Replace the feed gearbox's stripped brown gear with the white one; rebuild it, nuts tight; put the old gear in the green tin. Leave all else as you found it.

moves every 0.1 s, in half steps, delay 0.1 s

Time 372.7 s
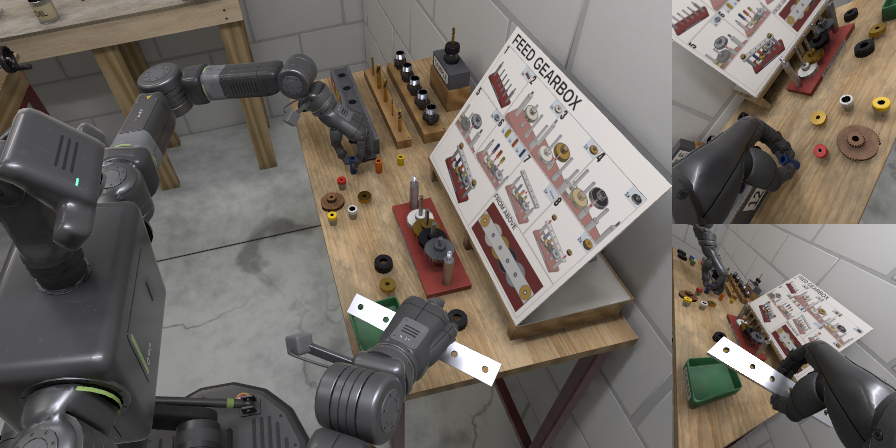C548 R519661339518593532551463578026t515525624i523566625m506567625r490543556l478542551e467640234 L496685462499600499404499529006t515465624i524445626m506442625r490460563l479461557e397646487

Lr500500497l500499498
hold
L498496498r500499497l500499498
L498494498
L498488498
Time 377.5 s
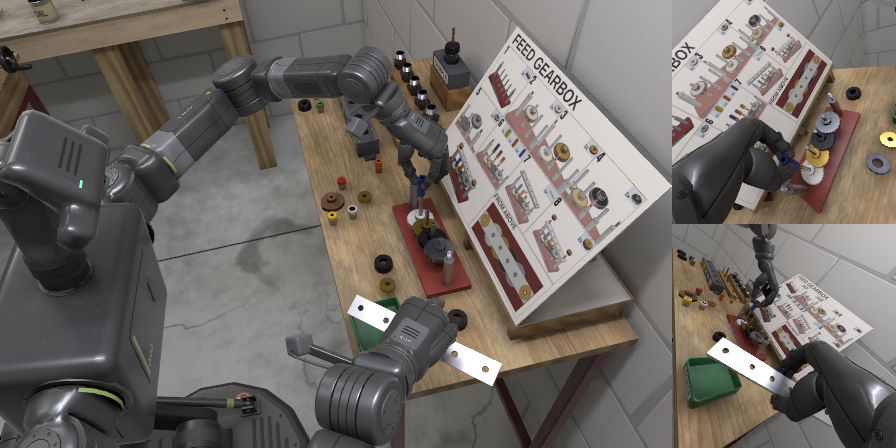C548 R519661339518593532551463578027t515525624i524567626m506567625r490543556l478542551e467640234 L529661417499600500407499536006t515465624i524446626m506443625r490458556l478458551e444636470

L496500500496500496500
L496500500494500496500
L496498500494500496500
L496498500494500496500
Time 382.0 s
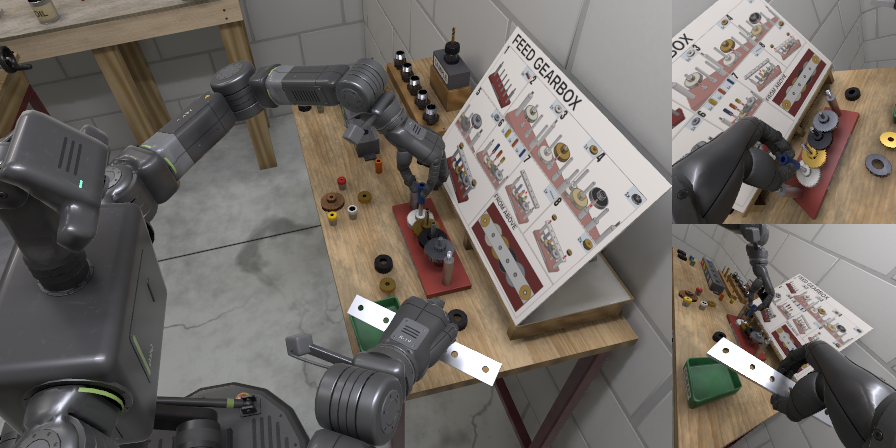C548 R519661339518593532551463578027t515525624i524566626m506567625r490543556l478542551e467640234 L529667417502600494407504537006t516465624i525446626m505443625r490457556l478458551e441641472

L498508500
L498508500
L498508500
L498508500
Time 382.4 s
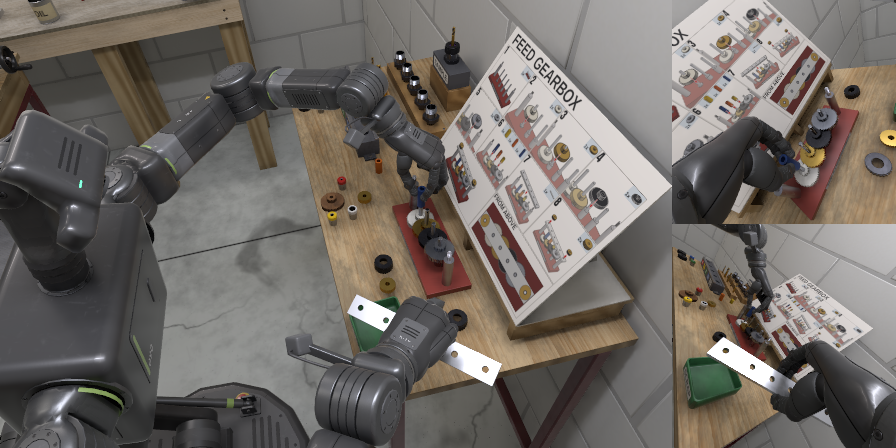C548 R519661339518593532551463578027t515525624i524566626m506567625r490543556l478542551e467640234 L529669417502600494407504537006t516465624i525446626m505443625r490457556l478458551e441642473

L498508500
L498508500
L498508500
L498508500
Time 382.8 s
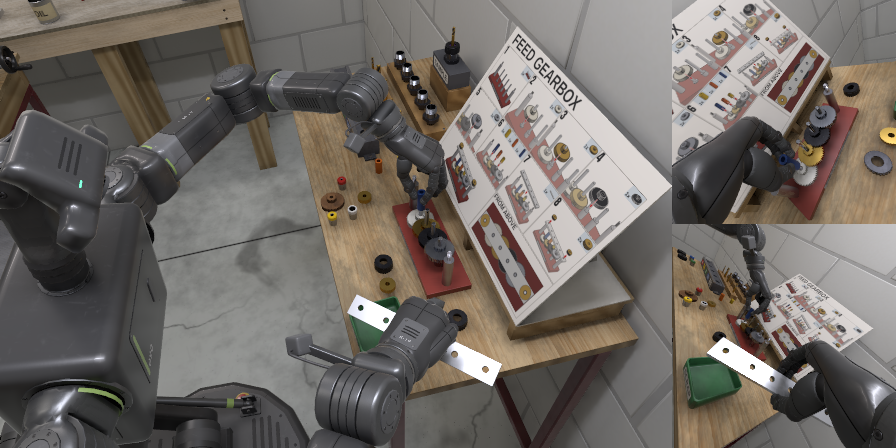C548 R519661339518593532551463578027t515525624i524566626m506567625r490543556l478542551e467640234 L529671417502600494407504537006t516465624i525446626m505443625r490457556l478458551e441643473

L496508498
L496508500
L498508500
L498508500
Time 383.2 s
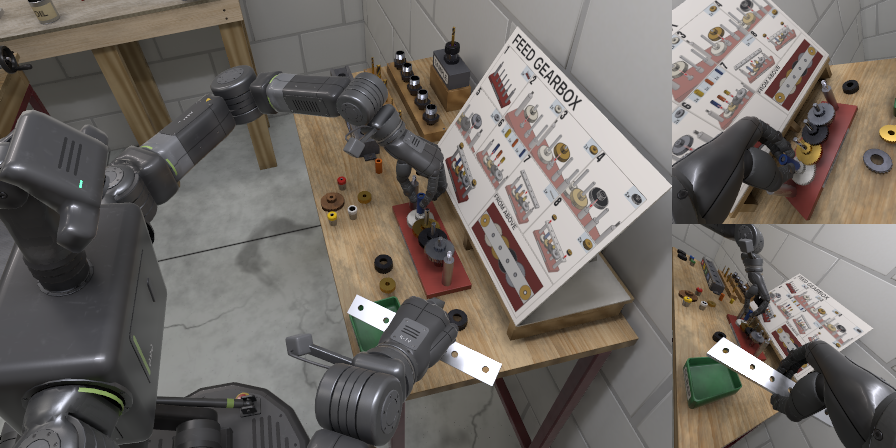C548 R519661339518593532551463578027t515525624i524566626m506567625r490543556l478542551e467640234 L529673417502600494407504537006t516465624i525446626m505443625r490457556l478458551e440644473

L498508498
L498506500
L498504500
L498502500
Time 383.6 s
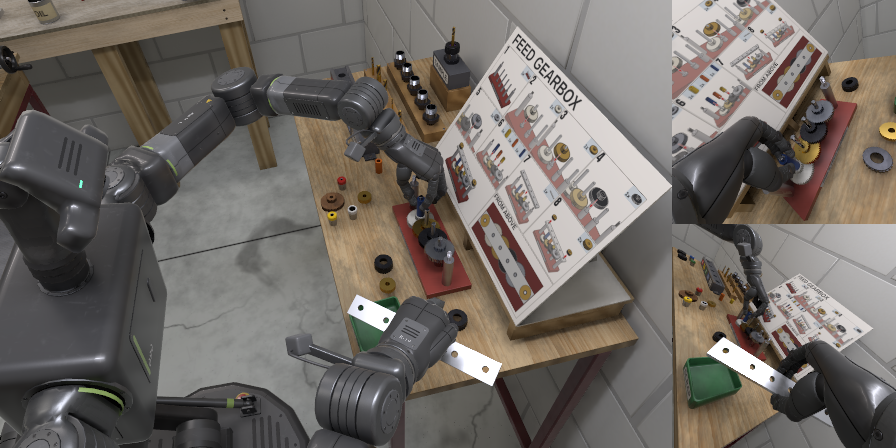C548 R519661339518593532551463578027t515525624i524566626m506567625r490543556l478542551e467640234 L529675417502600494407504537006t516465624i525446626m505443625r490457556l478458551e440644473

L498502500
L498504500
L500504500
L498498500
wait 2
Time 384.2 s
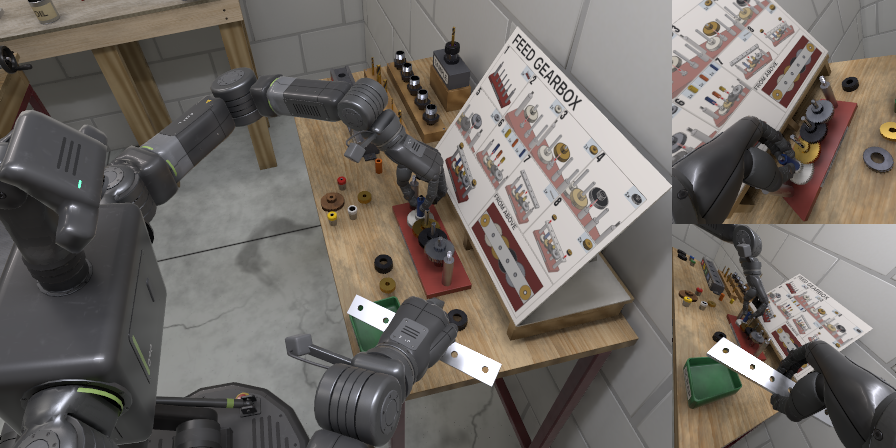C548 R519661339518593532551463578027t515525624i524566626m506567625r490543556l478542551e467640234 L529675417502600494407504537006t516465624i525446625m505443625r490457556l478458551e440645473

Lt500491498i498507498
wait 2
Lt501494498i499504498m500503499
L498498500t500499500i500501500m500501500
Lt500501500i500499500m500499500
Lt500501500i500498500m500498500
Lt500502500i500498500m500498500
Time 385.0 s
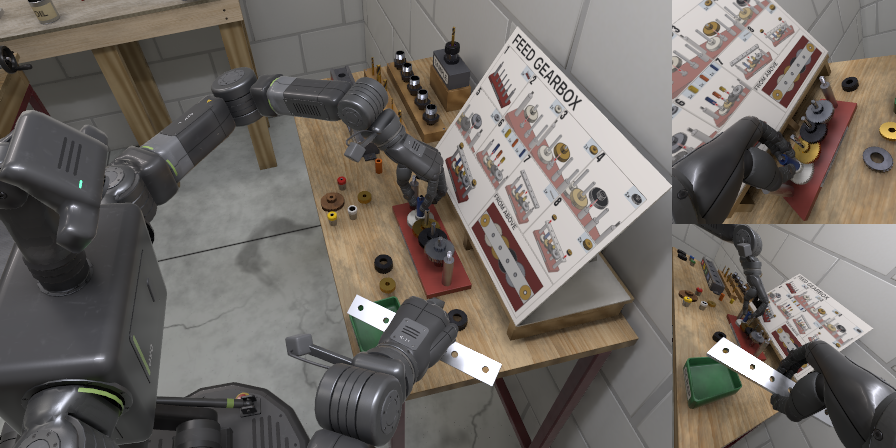C548 R519661339518593532551463578027t515525624i524566626m506567625r490543556l478542551e467640234 L529675417502600494407504537007t515466624i525445626m505442625r490457556l478458551e440645473

Lt500503500i500497500m500497500
Lt500507500i499490500m500493500r500501502l500501502
Li499489499m500493500r500503504l500501503
Lm501495500r500502506l501502506
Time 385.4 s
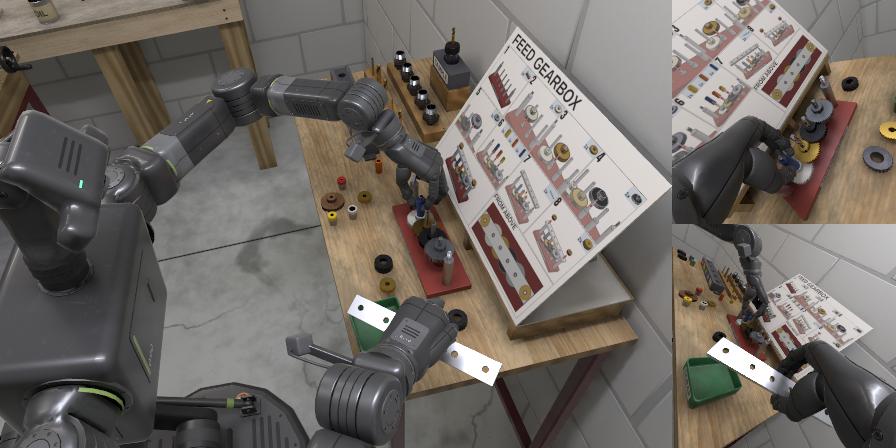C548 R519661339518593532551463578027t515525624i524566626m506567625r490543556l478542551e467640234 L529676418502600494407504537017t515470624i525440626m505438625r490458557l478458551e440645473

Lr500501504l500501504
Ll500500502
Lm500499500r500500502l500500502
hold
L498496500r500500502
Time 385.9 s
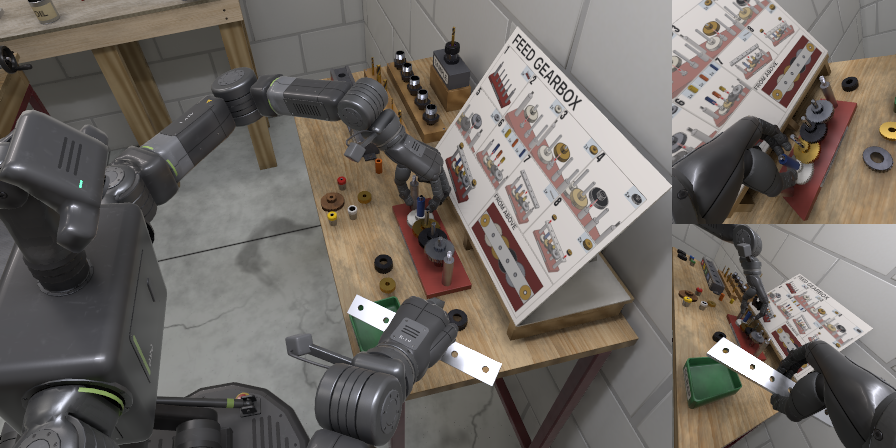C548 R519661339518593532551463578027t515525624i524566626m506567625r490543556l478542551e467640234 L529675417502600494407504537027t515474624i524432625m506432625r490460563l478460557e440645473

L498492500r500500502l501500501
L498484500r500500502
L498480500
L498480500l500501501
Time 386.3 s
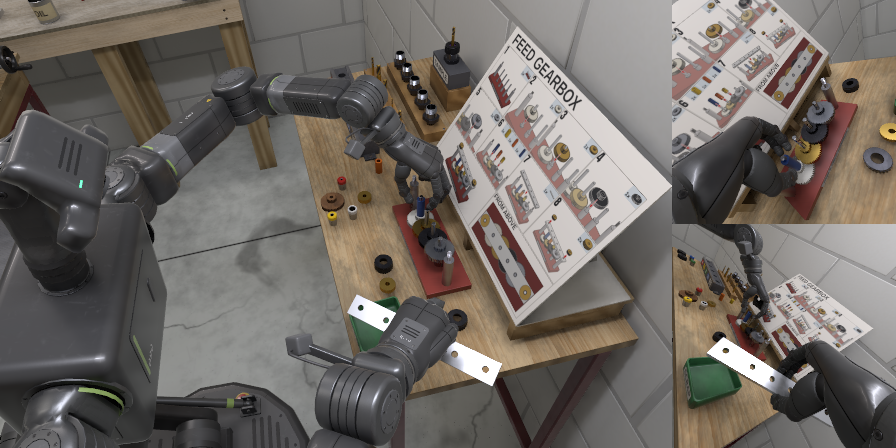C548 R519661339518593532551463578027t515525624i524566626m506567625r490543556l478542551e467640234 L529674418502600494407504537027t515474624i524432625m506432625r490460566l479460559e440644473

L498476498
L498464498
L496452504
L490442521
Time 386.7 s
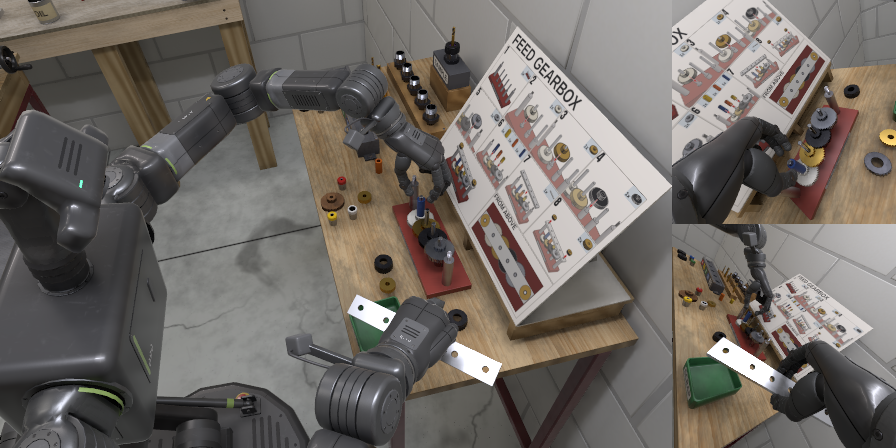C548 R519661339518593532551463578027t515525624i524566626m506567625r490543556l478542551e467640234 L529669417502600494407504537027t515474624i524432625m506432625r490460566l479461559e441642473

L483448539
L473468562502498500500
L468488575502496502500
L467498583502496502500e450500528
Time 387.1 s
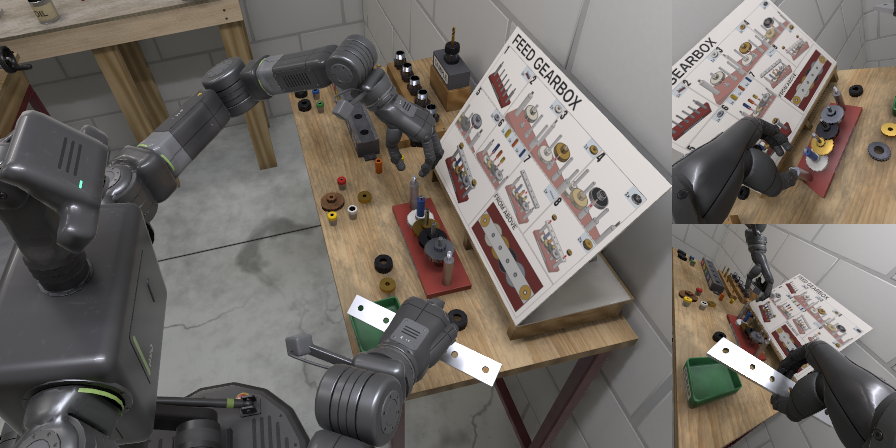C548 R519661339518593532551463578027t515525624i524566626m506567625r490543556l478542551e467640234 L525659428502600495407504536028t515474624i524432625m506432625r490460566l479461559e437640475

L467498583502496502500
L466496581504496502500
L466498577
L466498577502496502500
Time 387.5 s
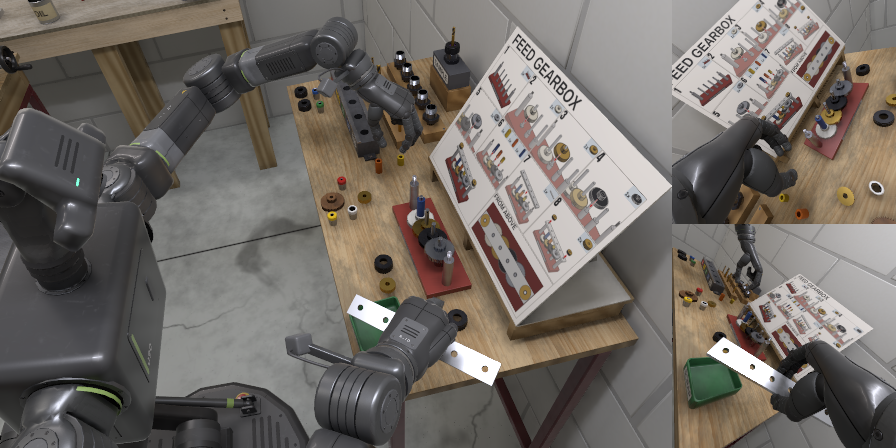C548 R519661339518593532551463578027t515525624i524566626m506567625r490543556l478542551e467640234 L518659443501600496406502533028t515474624i524432625m506432625r490460566l479461559e426640480

L468508575502496502500
L473530564504496502500
L481552544504496502500
L489566519502496502500
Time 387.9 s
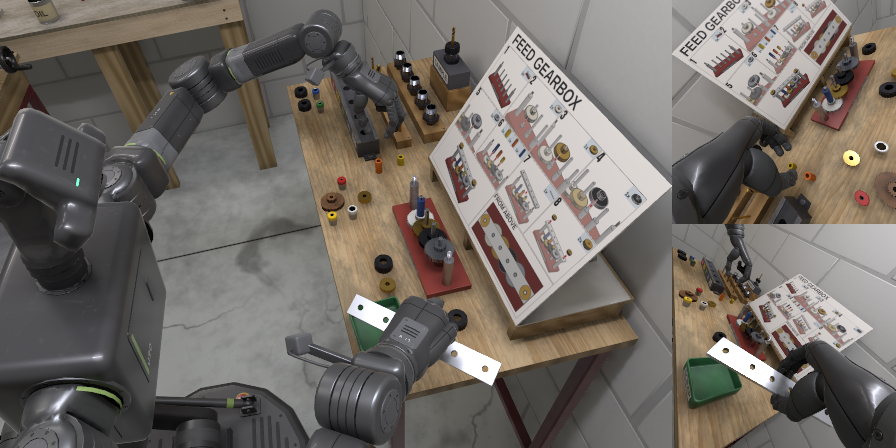C548 R519661339518593532551463578027t515525624i524566626m506567625r490543556l478542551e467640234 L511664460500600498405500530028t515474624i524432625m506432625r490460566l479461559e417642484

L494566502502498502500
L498558496
L500544496
L500530500
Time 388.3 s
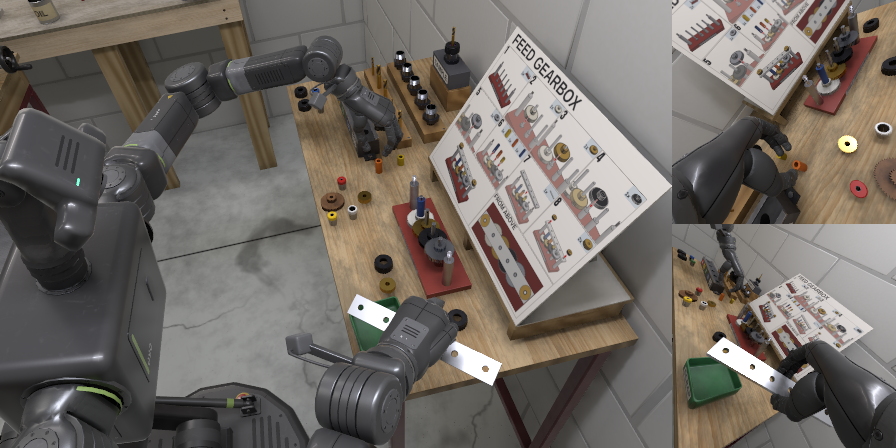C548 R519661339518593532551463578027t515525624i524566626m506567625r490543556l478542551e467640234 L510678461499600499404499529028t515474624i524432625m506432625r490460566l479461559e413646485

L498516500
hold
L498498498
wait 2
L498504498
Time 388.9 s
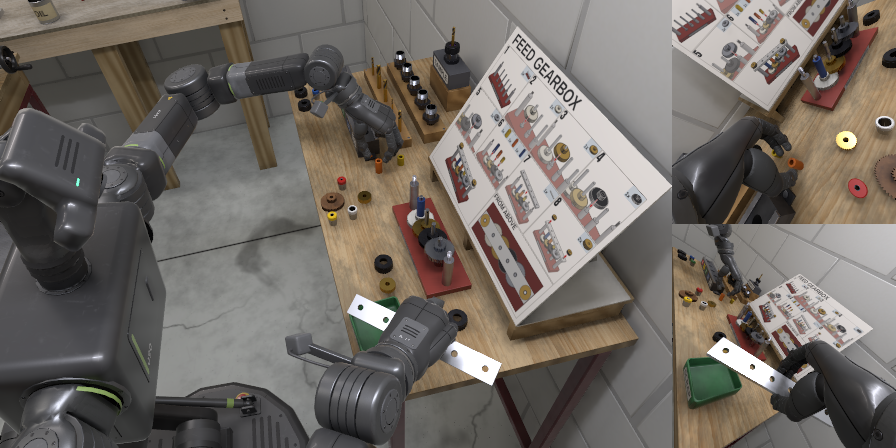C548 R519661339518593532551463578027t515525624i524566626m506567625r490543556l478542551e467640234 L510681461499600499404499529028t515474624i524432625m506432625r490460566l479461559e412647485

L498512498
L498518498
L500522498e498498500
L500522498
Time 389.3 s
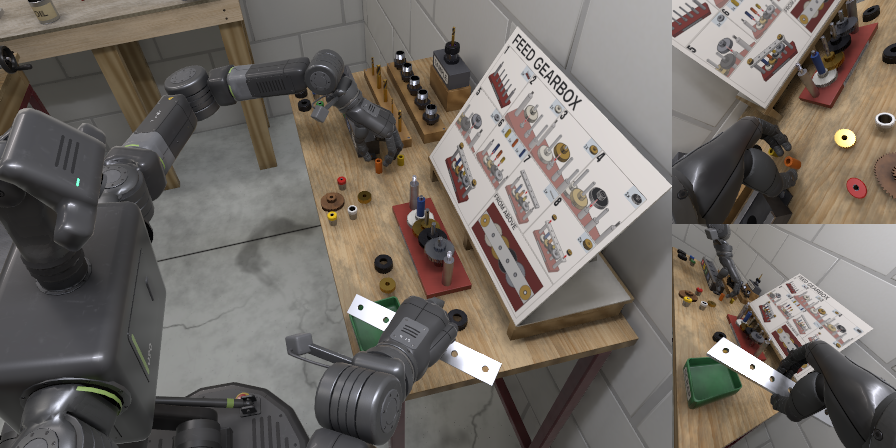C548 R519661339518593532551463578027t515525624i524566626m506567625r490543556l478542551e467640234 L510684461499600499404499529028t515474624i524432625m506432625r490460566l479461559e412648485

L498516498
L498508498
hold
hold
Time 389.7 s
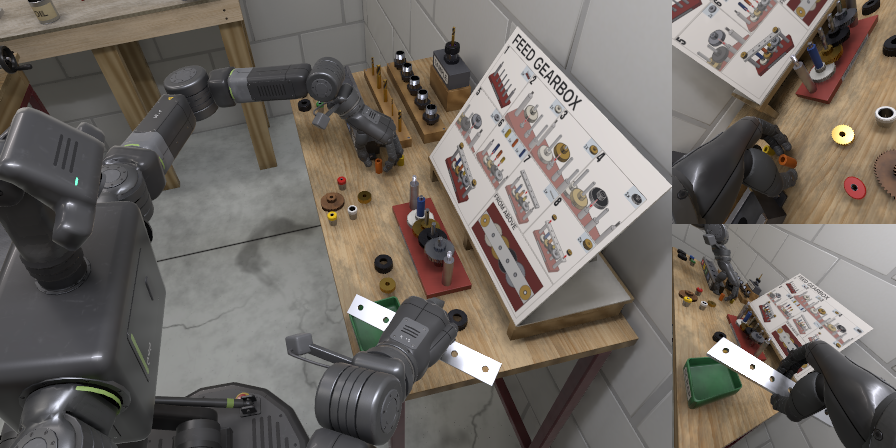C548 R519661339518593532551463578027t515525624i524566626m506567625r490543556l478542551e467639234 L511688461499600499404499529028t515474624i524432625m506432625r490460566l479461559e411648485

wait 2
Lt500495500i500504500m500504500
L498498500
Li500504500m500504500
Lt500496500i500504500m500505500
Li500504500
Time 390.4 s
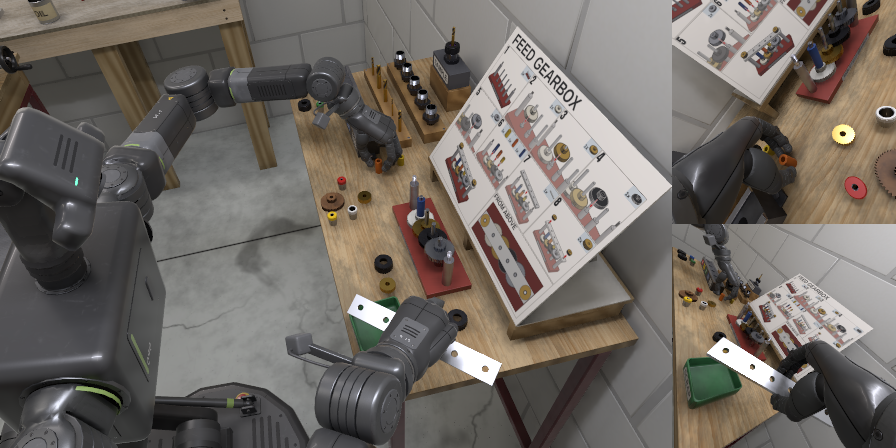C548 R519661339518593532551463578027t515525624i524566626m506567625r490543556l478542551e467639234 L511688461499600499404499529020t515470624i524435625m506435625r490460566l479461559e411648485

Lt500496500i500504500m500505500
Lt500496500i500504500m500505500
Lt500496500i500504500m500505500
Lt499501500i500504500m500499500
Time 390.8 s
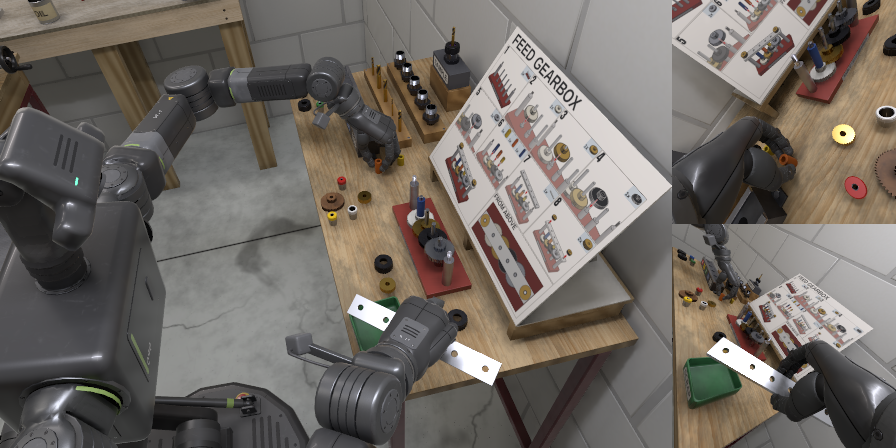C548 R519661339518593532551463578027t515525624i524566626m506567625r490543556l478542551e467639234 L511688461499600499404499529010t516466625i524441625m506441626r490460566l479461559e411648485

Li500505500
Lt500495499i499501500m500503499
Lt501488497i499501499m500506498r500500498l500500498
Lt501490498i499500499r500500497l501500497
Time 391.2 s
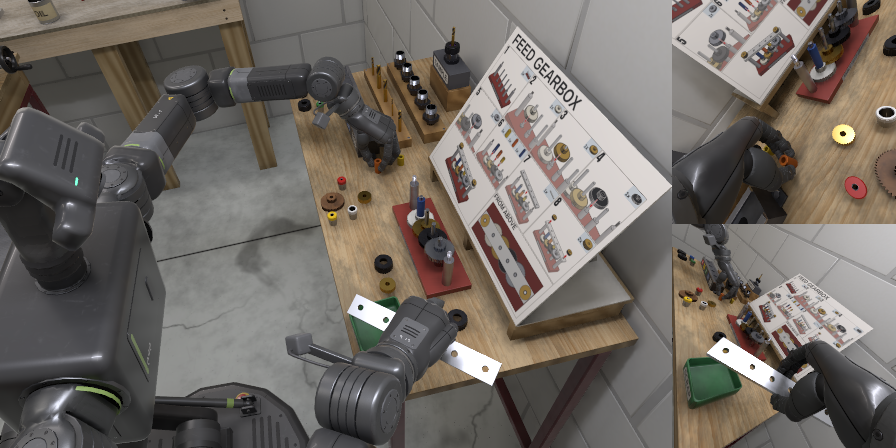C548 R519661339518593532551463578027t515525624i524566626m506567625r490543556l478542551e467639234 L511688461499600499404499529009t515467625i524444626m506441626r490460566l479461559e411648485

Li499503498r500500497
Lt501492497r500500497l501499497
Lt501491497r500500497
Lm500506498r500500497l500500498
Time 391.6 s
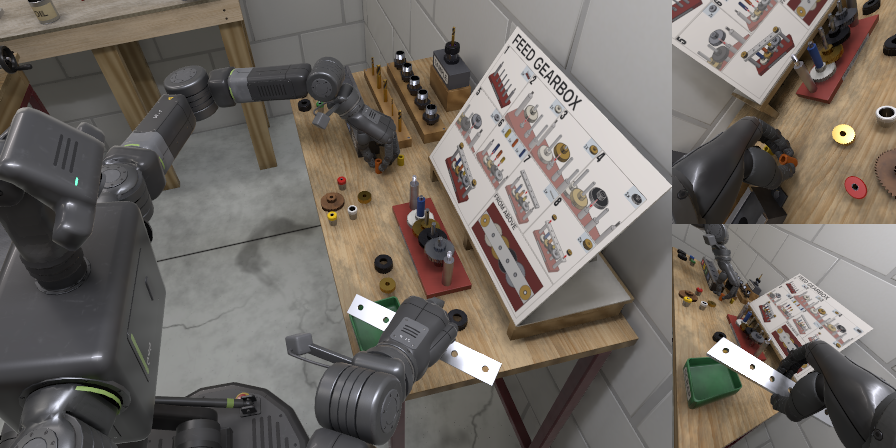C548 R519661339518593532551463578027t515525624i524566626m506567625r490543556l478542551e467639234 L511688461499600499404499529007t515465625i524443625m506442626r490460562l479461556e411648485

L498496498i499504499r500499497l500500498
L498492498l500500498
L500488498
L500484498r500499498l500499498
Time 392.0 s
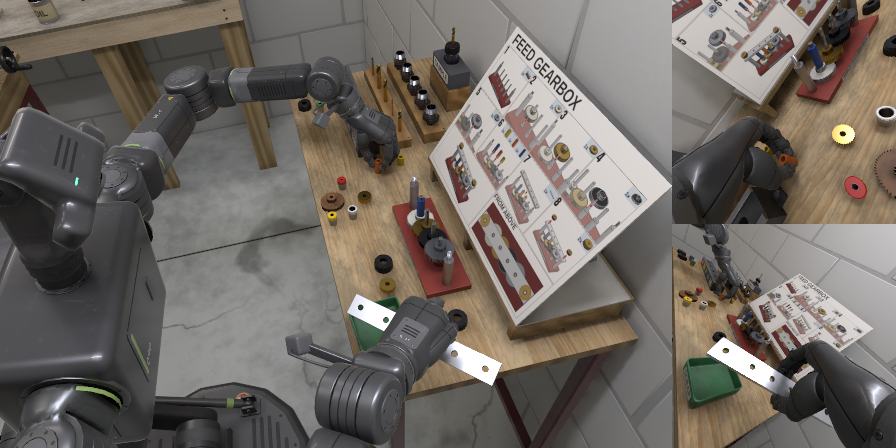C548 R519661339518593532551463578027t515525624i524566626m506567625r490543556l478542551e467639234 L511687461499600499404499529007t516465624i523443625m507442626r490459559l479460553e411648485

L498484498
Rt503525492 L496486500
L498484500t500491497m499506497r500499499l500499499
L500480500
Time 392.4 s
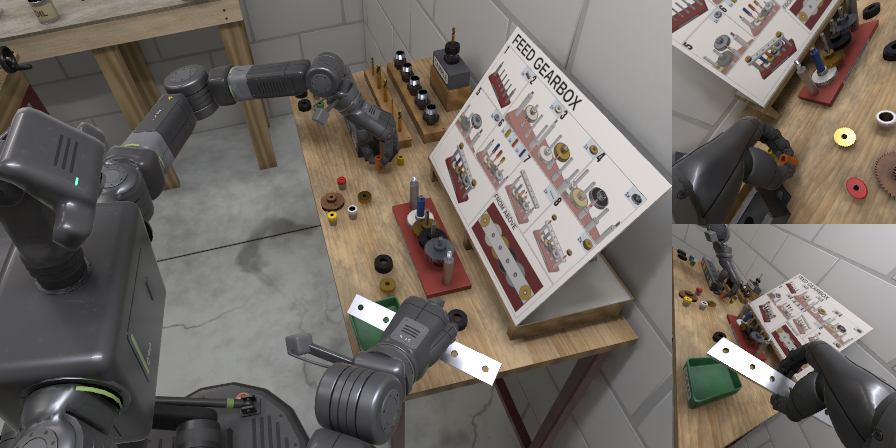C548 R519661339518593532551463578027t515525624i524566626m506567625r490543556l478542551e467639234 L511685461499600499404499529007t516465624i523443625m507442626r490459557l478459551e411647485

L500472498
L498466498
L498458498
L498450498
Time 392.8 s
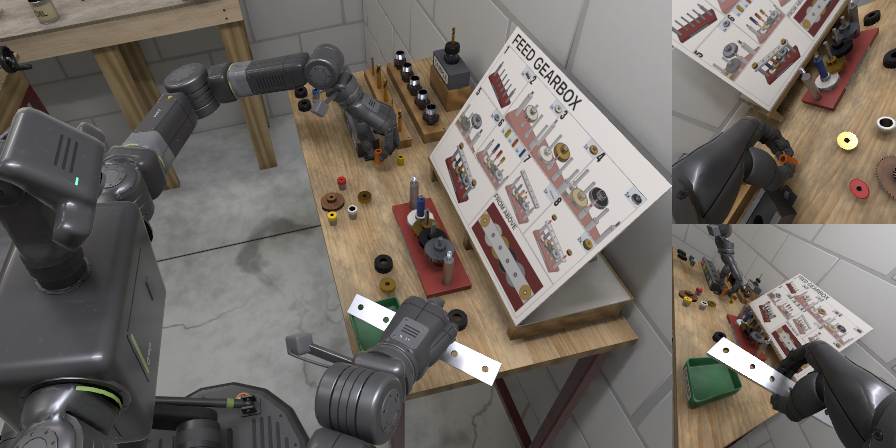C548 R519661339518593532551463578027t515525624i524566626m506567625r490543556l478542551e467639234 L511681461499600499404499529007t516465624i523443625m506443625r490458556l478458551e412646485

L498442498
L498436498
L500436494
L501438488500502500500
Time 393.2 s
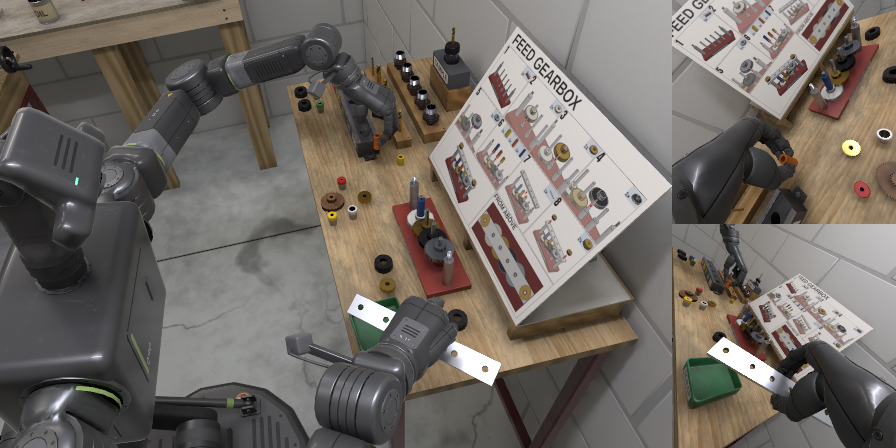C548 R519661339518593532551463578027t515525624i524566626m506567625r490543556l478542551e467639234 L511668461499600499404499529007t516465624i523443625m506443625r490458556l478458551e414644484

L504450476e523480492
L513468459500502500500e529482490
L518484446500504500500e535488487
L519494440t499491498r499499499
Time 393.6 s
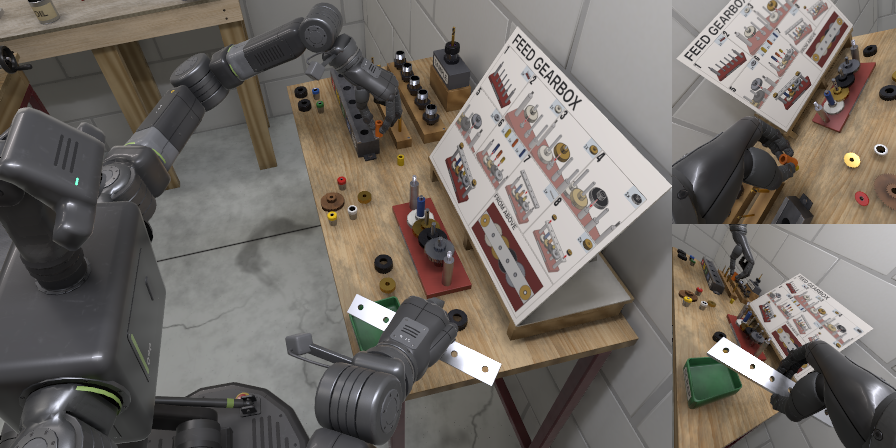C548 R519661339518593532551463578027t515525624i524566626m506567625r490543556l478542551e467640234 L512658457499600499405499530007t516465624i523443625m506443625r490458556l478458551e419640483

L519498438502502500500
L519498436500502500500
L519496436500502500500t499491497
L519496438500502498500
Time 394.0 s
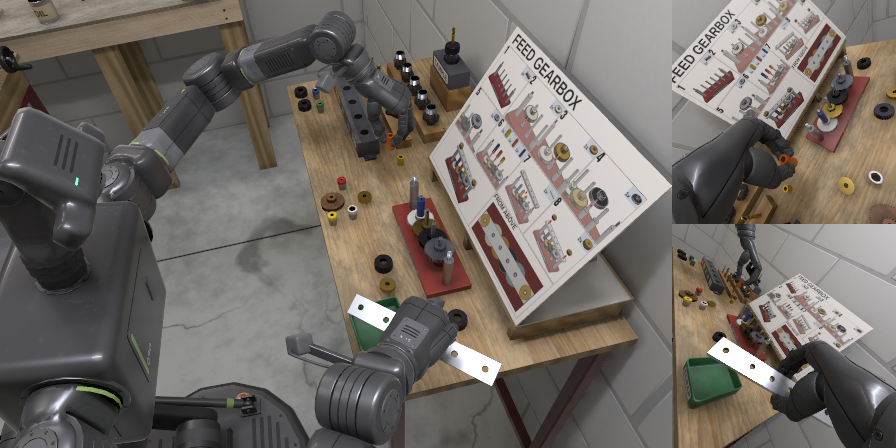C548 R519661339518593532551463578027t515525624i524566626m506567625r490543556l478542551e467639234 L517658444498600500405499533007t515465625i523443625m506443625r490457556l478458551e427639480

L519496438500504498500i500504499e535490481
L519496436t500490497m500506497
L521496438500502500500
L521498440500502500500
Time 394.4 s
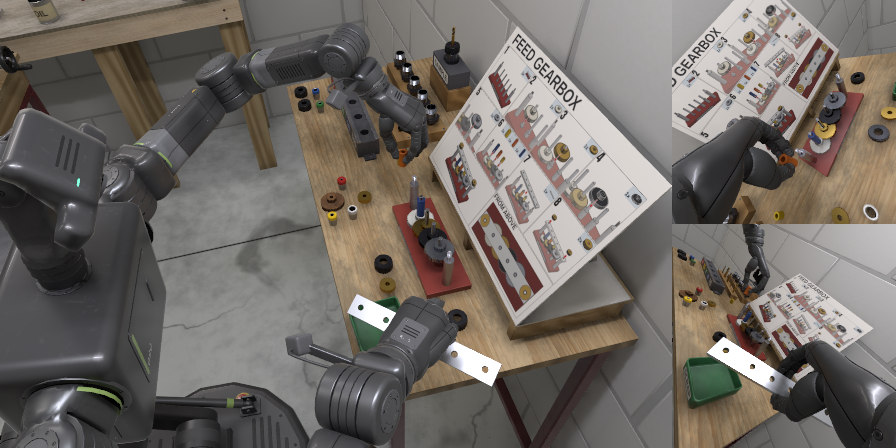C548 R519661339518593532551463578027t515525624i524566626m506567625r490543556l478542551e467640234 L522658431499600500406499534007t515465624i524443625m506443625r489457556l478458551e435638476

L519498440500504500500
L517498440m500507497
L516498445
L516498449t500489496e530490474
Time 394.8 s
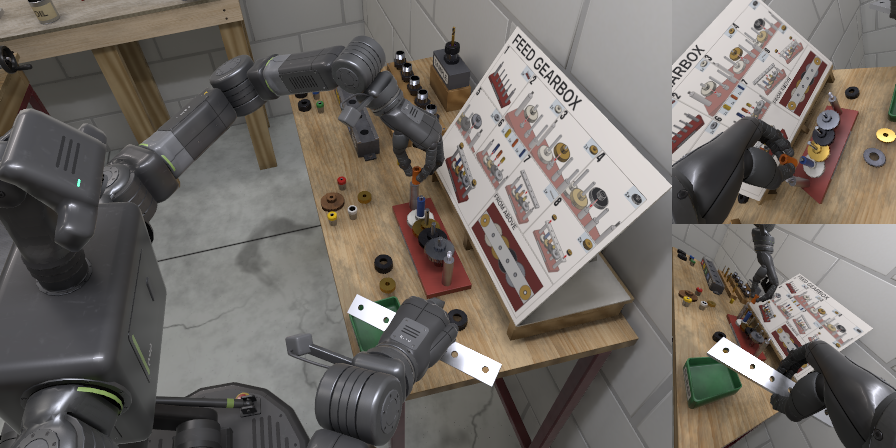C548 R519661339518593532551463578027t515525624i524566626m506567625r490543556l478542551e467640234 L527658418498600500407499536007t515465624i524443625m506443625r489457556l478458551e444637470

L513504457
L508514469
L503522484i499504498
L500522494
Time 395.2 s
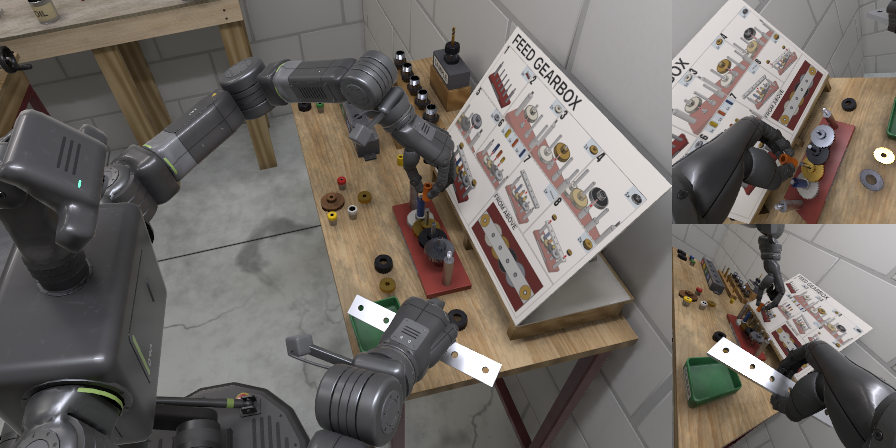C548 R520661339518593532551463578027t515525624i524566626m506567625r490543556l478542551e467640234 L531659409498600500407499536007t515464624i524443625m506443625r489457556l478458551e449636466

L498518498
L496512500
L498504500
L498500500
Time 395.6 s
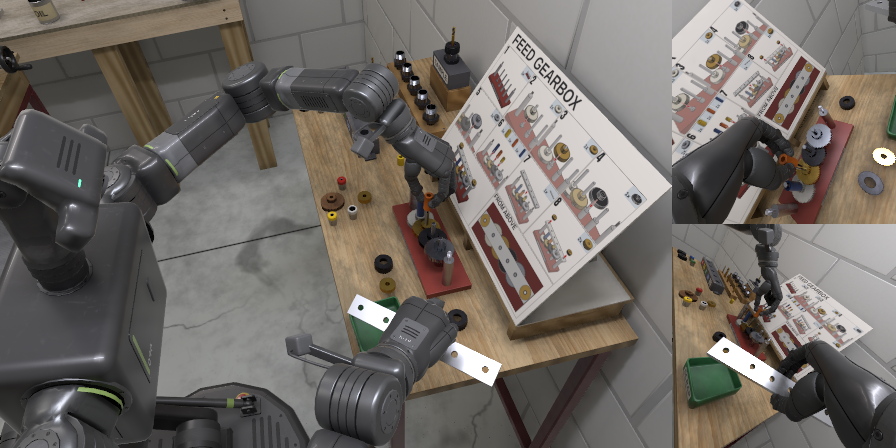C548 R519661339518593532551463578027t515525624i524566626m506567625r490543556l478542551e467640234 L531664408499600500407499536007t515465624i524443625m506443625r489457556l478458551e449638466

hold
hold
Lt501489497
hold
hold
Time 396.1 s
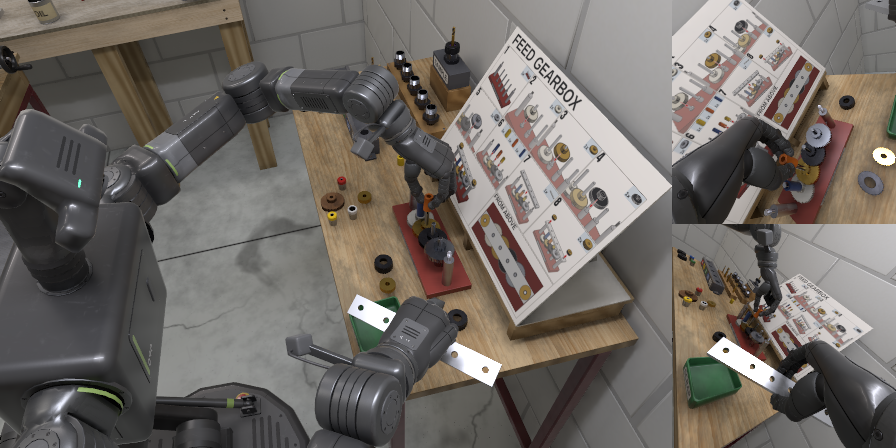C548 R519661339518593532551463578027t515525624i524566626m506567625r490543556l478542551e467640234 L531664408499600500407499536007t515465624i524443625m506443625r489457556l478458551e449638466

hold
hold
L498498502
hold
hold
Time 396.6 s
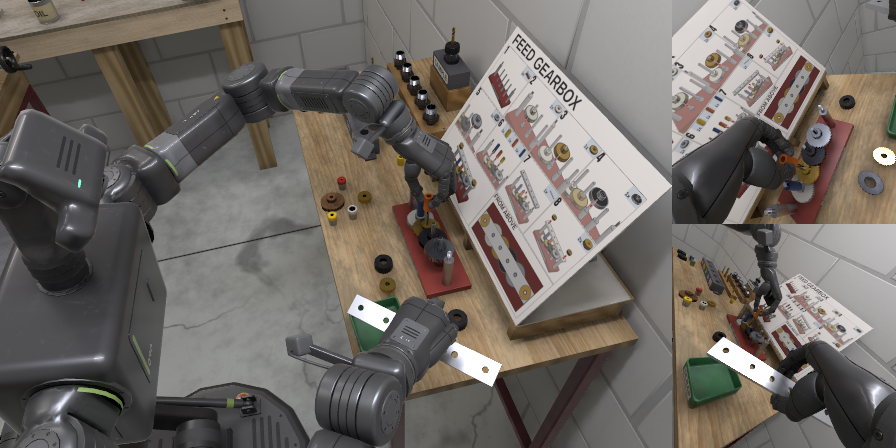C548 R519661339518593532551463578027t515525624i524566626m506567625r490543556l478542551e467640234 L531664408499600500407499536007t515465624i524443625m506443625r489457556l478458551e449638466

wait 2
L496500502502500498500
hold
L496500502504500498500
hold
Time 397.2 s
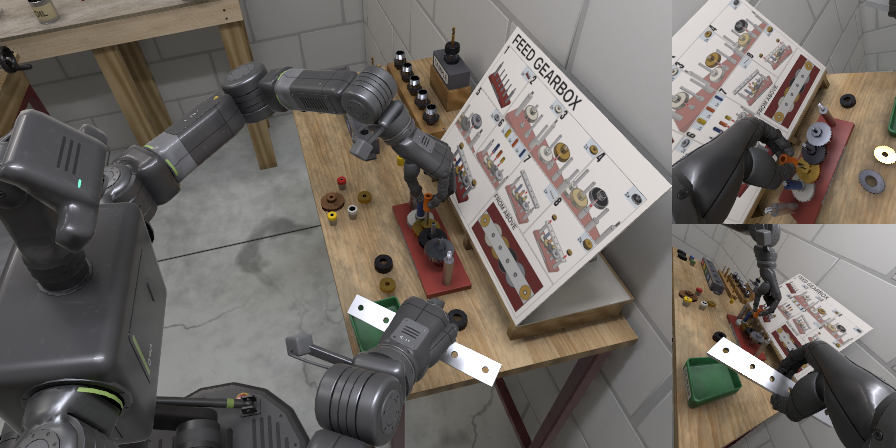C548 R519661339518593532551463578027t515525624i524566626m506567625r490543556l478542551e467640234 L531664409499600500407499536007t515465624i524443625m506443625r489457556l478458551e448638467

L498500500
hold
L498498500
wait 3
L498498500
hold
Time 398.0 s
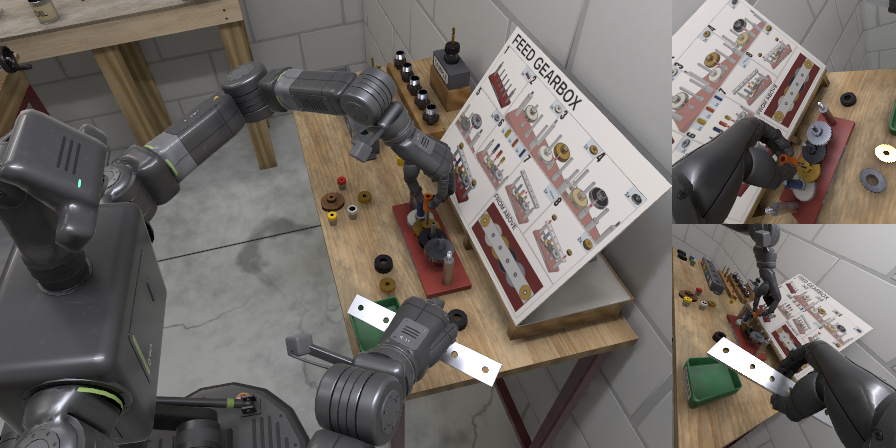C548 R519661339518593532551463578027t515525624i524566626m506567625r490543556l478542551e467640234 L531665409500600502407499536007t515465624i524443625m506443625r489457556l478458551e448638467

L498500500
L496502500t501489497i499504499m499508496
L496502500
L498502502
L498502500
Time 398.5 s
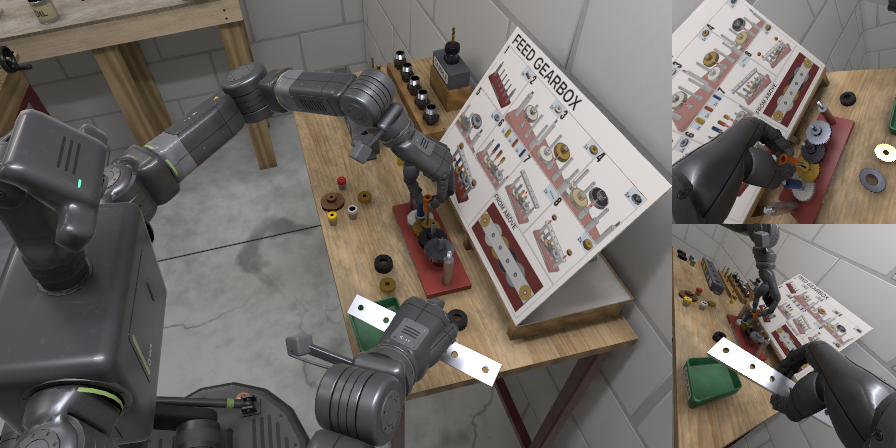C548 R519661339518593532551463578027t515525624i524566626m506567625r490543556l478542551e467640234 L531665409500600502407499536006t516464624i524443625m506443625r489457556l478458551e448639467

L498504500
hold
L498502500
L496502500
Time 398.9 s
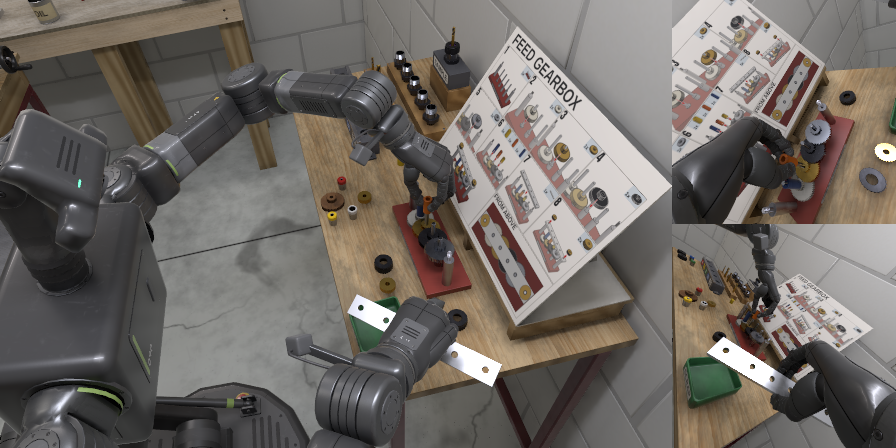C548 R519661339518593532551463578027t515525624i524566626m506567625r490543556l478542551e467640234 L531667409500600502407499536006t516464625i524443625m506443625r489457556l478458551e448639467

L496506500
L498508500
L498508500
L498508500
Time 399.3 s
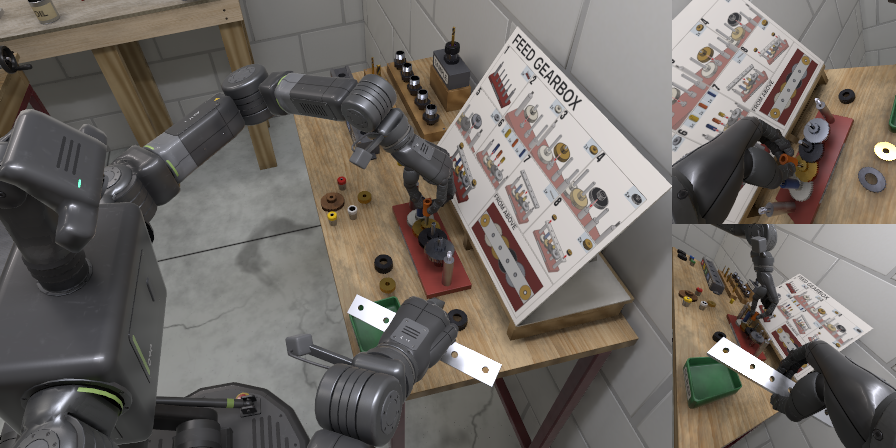C548 R519661339518593532551463578027t515525624i524566626m506567625r490543556l478542551e467640234 L531668409500600502407499536006t516464625i524443625m506443625r489457556l478458551e448640467

L498508502
L498510502
L498510500
L498510500t499493498i499503499m500505498
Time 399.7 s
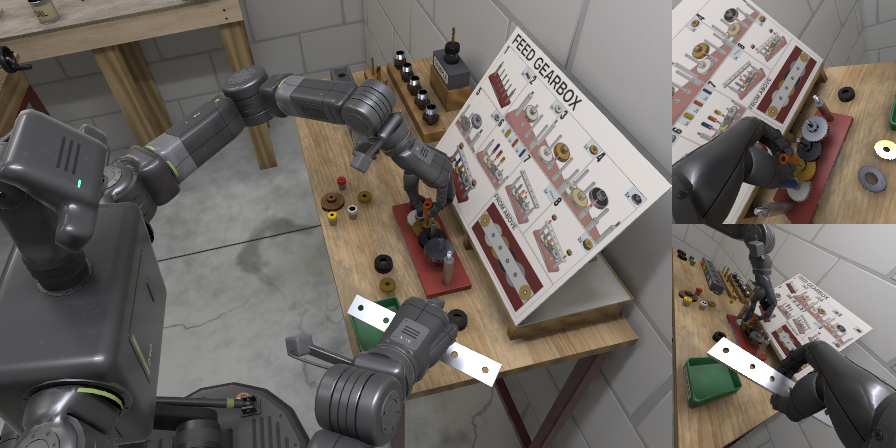C548 R519661339518593532551463578027t515525624i524566626m506567625r490543556l478542551e467640234 L531670409500600502407499536006t516464625i524443625m506443625r489457556l478458551e448641468

L498510500
L498510500
L498510500l500500501
L498508500
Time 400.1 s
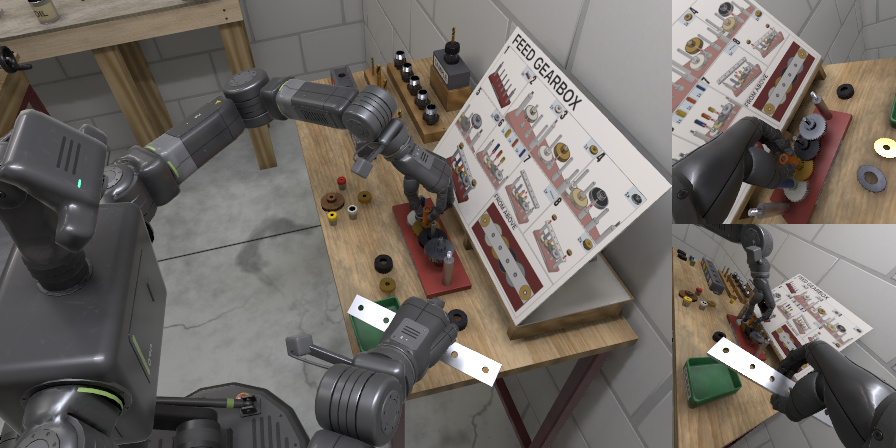C548 R519661339518593532551463578027t515525624i524566626m506567625r490543556l478542551e467640234 L531673409500600502407499536007t516465625i524443625m506443625r489457556l478458551e448642468

L498504502
L498502502
L498502500
L498504500
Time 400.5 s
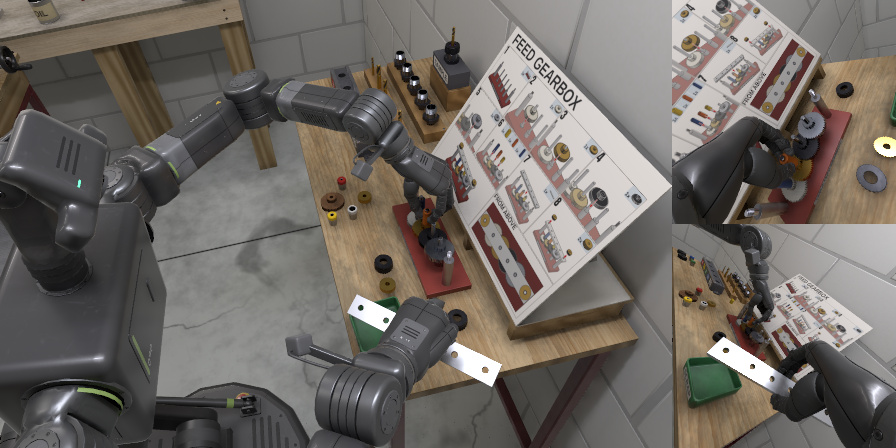C548 R519661339518593532551463578027t515525624i524566626m506567625r490543556l478542551e467640234 L531675409500600502407499536007t516465625i524443625m506443625r489457556l478458551e448643468

L498504502
L498504502
L498498500
Lt498491497i499504499
Ll501500500
